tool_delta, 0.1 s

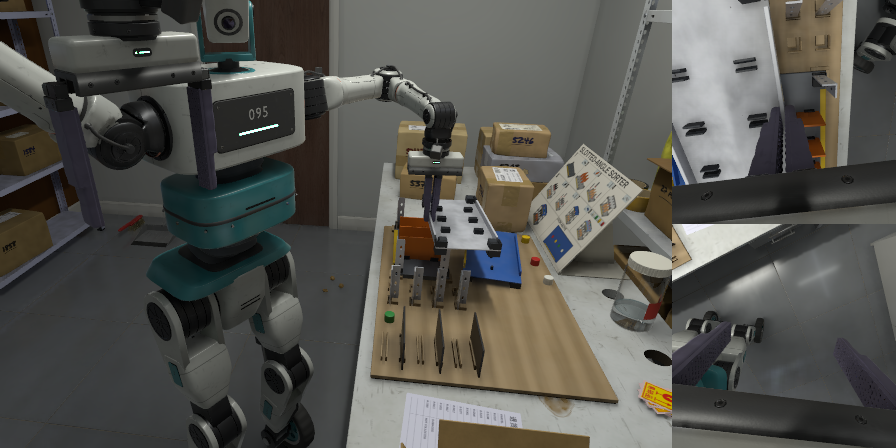R -202 196 478, 0 100 0, -64 0 -76, 128. L 245 495 1075, 0 100 -1, -100 0 7, 5. Base. Camera 684, 0 44 90, 100 -1 0

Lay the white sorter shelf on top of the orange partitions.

R500500500500500500500 L451529503499499503496
